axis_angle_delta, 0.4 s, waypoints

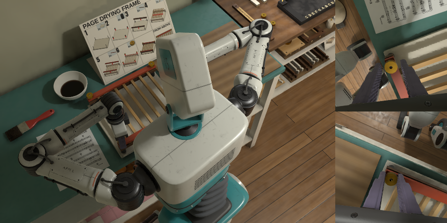R 290 -218 106, 0 0 -100, -13 99 0, 25. L 331 89 109, 0 0 -100, 94 -35 0, 42. Base. Camera -356 416 1438, 42 -35 -84, -66 -75 -2

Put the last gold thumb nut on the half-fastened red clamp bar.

right position: 0.0 0.0 -0.1; gripper: 1.7
left position: 0.0 0.0 -0.2; gripper: 1.5
base: 0.0 0.0 0.0
